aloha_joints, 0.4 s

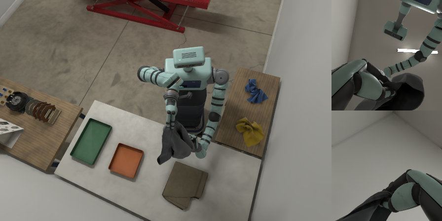R joints 155 40 -97 52 -132 70 -143, 562 -70 840, 85 -6 -53, 52 -4 85, 0, tips 12 34 105, 18 40 105, 3 40 105. L joints 56 3 -15 49 -50 118 -3, 500 -10 358, 2 -81 58, 61 -45 -65, 0, tips 13 -34 105, 18 -42 105, 3 -37 105. Torso joints 269. Base. Camera 770 -8 1580, -35 -11 -93, -5 99 -10
[0.974, 0.059, -0.264, 0.852, -0.880, 2.065, -0.050, 0.00, 0.013, -0.034, 0.105, 0.018, -0.042, 0.105, 0.003, -0.037, 0.105, 2.699, 0.705, -1.685, 0.909, -2.298, 1.224, -2.503, 0.00, 0.012, 0.034, 0.105, 0.018, 0.040, 0.105, 0.003, 0.040, 0.105, 0.269, 0.000, 0.000, 0.000]

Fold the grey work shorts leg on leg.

[0.957, 0.137, -0.226, 0.953, -0.801, 1.927, 0.164, 0.00, 0.018, -0.068, 0.084, 0.015, -0.020, 0.092, 0.005, -0.027, 0.098, 2.700, 0.837, -1.684, 1.077, -2.293, 1.236, -2.470, 0.00, 0.017, 0.069, 0.084, 0.014, 0.017, 0.092, 0.004, 0.028, 0.098, 0.269, 0.000, 0.000, 0.000]
